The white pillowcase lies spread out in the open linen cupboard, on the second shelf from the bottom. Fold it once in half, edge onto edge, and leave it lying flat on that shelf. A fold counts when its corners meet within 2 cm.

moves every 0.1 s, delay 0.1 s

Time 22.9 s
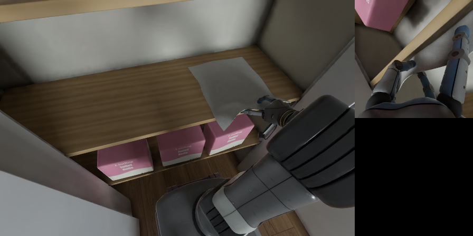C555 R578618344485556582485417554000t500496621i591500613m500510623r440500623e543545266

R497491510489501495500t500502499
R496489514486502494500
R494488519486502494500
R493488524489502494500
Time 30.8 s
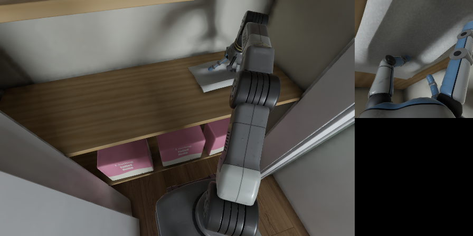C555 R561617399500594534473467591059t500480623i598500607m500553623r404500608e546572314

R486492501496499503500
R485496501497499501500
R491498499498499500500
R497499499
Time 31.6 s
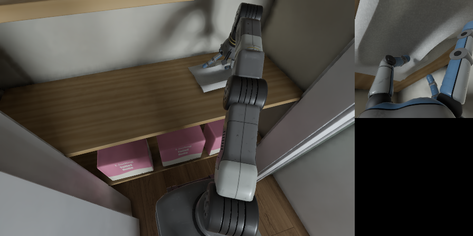C555 R555617400497596529473471592059t500480623i598500607m500553623r404500608e545580319

R501510504
R500508503
R500505501
hold
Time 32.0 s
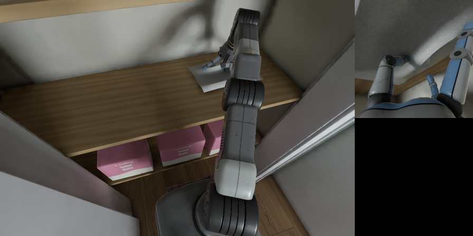C555 R555620402497596529472471592059t500480623i598500606m500553623r404500608e545583320

Ri501500499
hold
Rt500508500m500490500
Rt500517497m500483501
Rt500516497m500491503
Rm500488502
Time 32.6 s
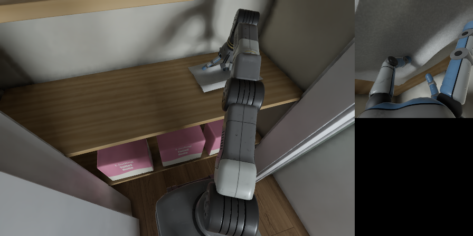C555 R555620402497596529472471592039t500491622i599500606m500543624r404500608e545583320

Rm500487501
Rm500485500
Rm500485499
Rm500485498
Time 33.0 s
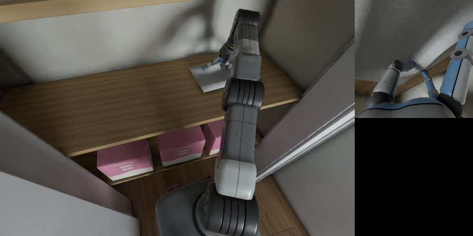C555 R555620402497596529472471592017t500497620i599500606m500528626r404500608e545583320

Rm500485497
Rm500485496
Rm500485495
Rm500486495
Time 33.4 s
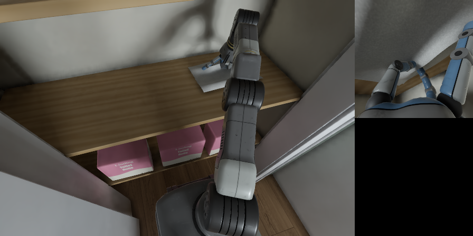C555 R555620402497596529472471592003t500497620i599500606m500514623r404500608e545583320

Rm500487495
hold
hold
hold
R501500500
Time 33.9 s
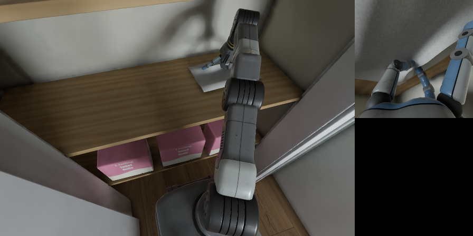C555 R555620402497596529473471592001t500495622i599500606m500510623r404500608e545583320

R503500501501500501500
R506499502502500501500
R507499503503500501500
R508499504504500501500
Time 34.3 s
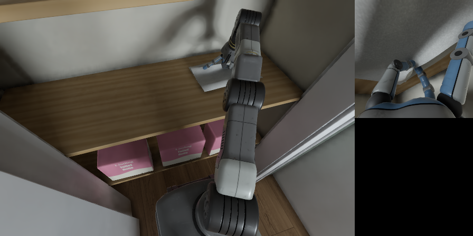C555 R557620403496594533473468591001t500495622i599500606m500509623r404500608e546583320

R508498504503500501500
R507498504503500501500
hold
hold
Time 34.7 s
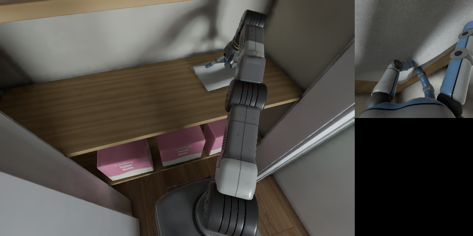C555 R559620405495593536473464590001t500495622i599500606m500509623r404500608e548584320

hold
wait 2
R501493500503500502500
R501487500506499503500
R501484499508499504500
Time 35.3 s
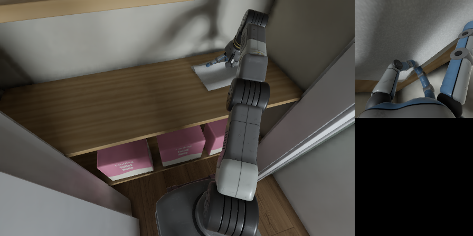C555 R559617405492592540474460588001t500495622i599500606m500509623r404500608e548580318

R500484500508499505500
R500485500508499504500
R501486500507499504500
R501491499
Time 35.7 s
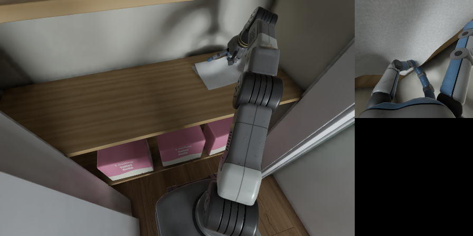C555 R559611406485585550476448582001t500495622i599500606m500509623r404500608e549572312

R500497500501500501500
hold
hold
hold
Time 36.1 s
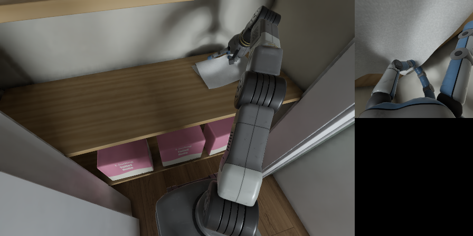C555 R559611406485585550476447582001t500495622i599500606m500509623r404500608e549572312

hold
hold
hold
hold
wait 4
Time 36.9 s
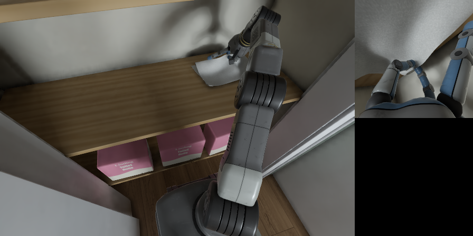C555 R559611406485585550476447582001t500495622i599500606m500509623r404500608e549572312

hold
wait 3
R502494493501500499500
R504489486501501498500
R506484479501501498500
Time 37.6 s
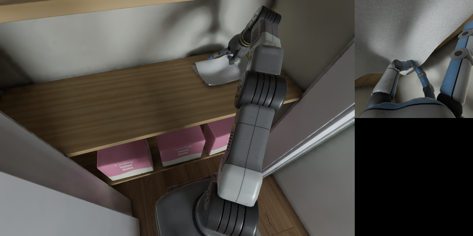C555 R560609403486585551476447581001t500495622i599500606m500509623r404500608e549568309

R508482475502501499500
R509482473502501500500
R510483471502501500500
R510485470503500501500
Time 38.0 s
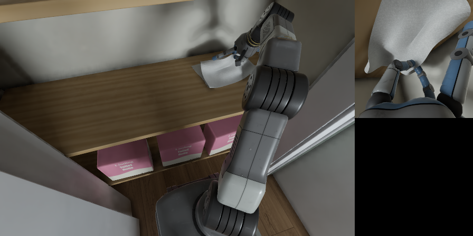C555 R564601392488583554477444580001t500495622i599500606m500509623r404500608e548557297

R510487469504500501500
R511491468504500501500
R512497468505500502500
R512503468506500502500
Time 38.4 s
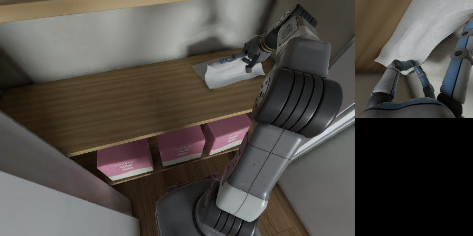C555 R568598378486578561478438575001t500495622i599500606m500509623r404500608e546549283

R511507468506500502500
R510510468506500502500
R510513469507500502500
R510516471507500502500
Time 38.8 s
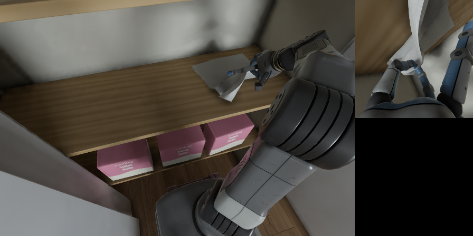C555 R572601366483572568480430569001t500495622i599500606m500509623r404500608e544546273

R509519472507500502500
R509522473508500502500
R508523474508500502500
R507523476507500502500
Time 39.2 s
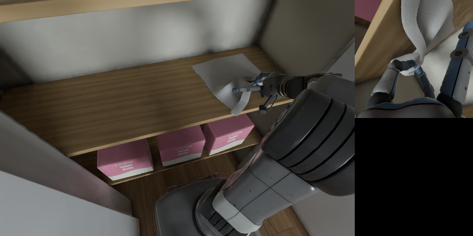C555 R576610355481562576483421559001t500495622i599500606m500509623r404500608e544545268

R507521478505500501500
R506516482502499501500
R504511487
R502506494500500500500
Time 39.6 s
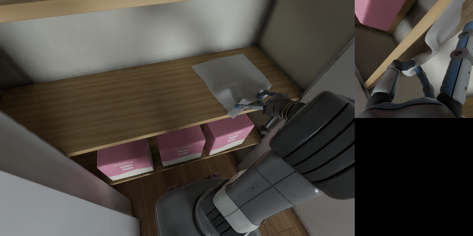C555 R579619346480556580484417554001t500495622i599500606m500509623r404500608e547546269

R500501498
hold
hold
Rt500495502m500506500
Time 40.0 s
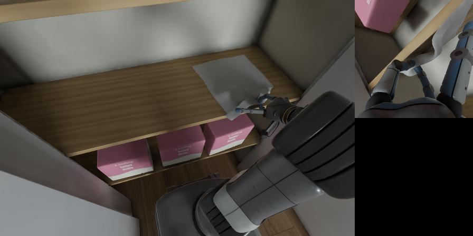C555 R579619345480556580484417554001t500495622i599500606m500509623r404500608e547545268

Rm500509500
Rt500496501m500515503
Rm500521506
Rm500521505
Rm500521503
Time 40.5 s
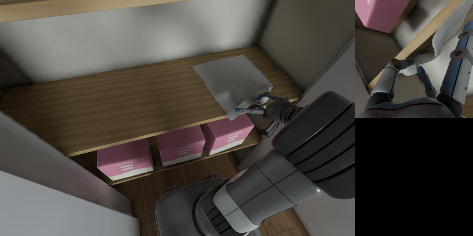C555 R579619345480556580484417554022t500490623i599500606m500526626r404500608e547545268

Rm500522501
Rm500522499
Rm500522498
Rm500522496
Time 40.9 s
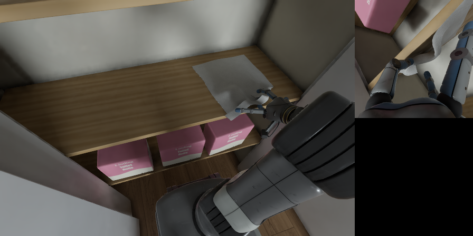C555 R579619345480556580484417554047t500490623i599500606m500550628r404500608e547545268

Rm500519495
Rm500515495
R501499499
R502500493499499500500
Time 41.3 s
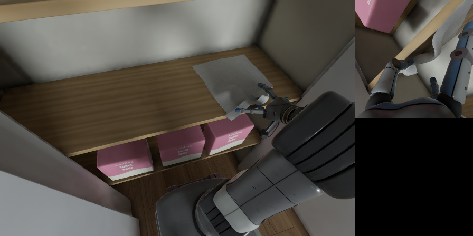C555 R579619345480556580484417554069t500490623i599500606m500573623r404500608e547545268

R504500486497499500500
R506499481494499499500
R507498478491499498500
R505495481488499498500
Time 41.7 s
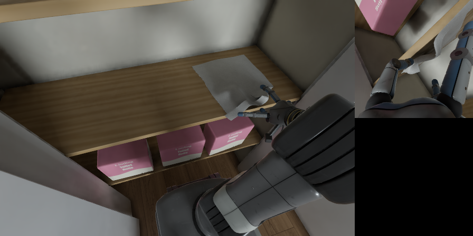C555 R581619339479562576482421559071t500490623i599500606m500575622r404500608e545545266

R503493486487499497500
R502493492489499497500
R501494496491500498500
R501497498495500499500
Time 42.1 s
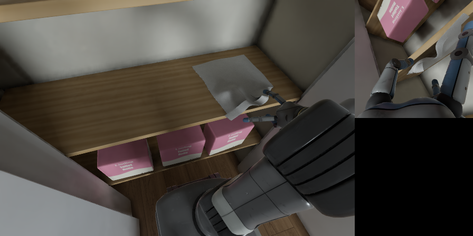C555 R582617333482576562479435573071t500490623i599500606m500575622r404500608e542544264

hold
hold
R500499500
Rt500491501i499500501m500495501r505500505
Rt500484500i491500508m500488503r515500511
